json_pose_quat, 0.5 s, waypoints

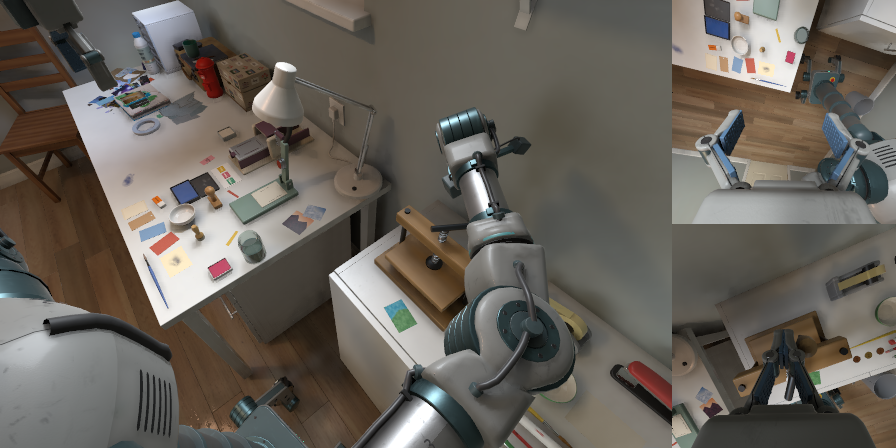R 703 -155 234, 35 -21 -91, -53 -85 0, 0. L 318 400 506, 0 0 -100, 0 -100 0, 96. Base. Camera 186 -251 752, 45 44 -78, 65 -76 -5
{"right": {"position": [0.703, -0.155, 0.234], "rotation": [0.057, 0.941, -0.268, 0.200], "gripper": 0.000}, "left": {"position": [0.318, 0.400, 0.506], "rotation": [0.002, 1.000, 0.000, -0.001], "gripper": 0.096}, "base": [0.000, 0.000, 0.000]}

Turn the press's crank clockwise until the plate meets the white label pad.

{"right": {"position": [0.604, -0.192, 0.231], "rotation": [0.058, 0.940, -0.269, 0.201]}, "left": {"position": [0.317, 0.398, 0.506], "rotation": [0.001, 1.000, 0.000, -0.001]}}
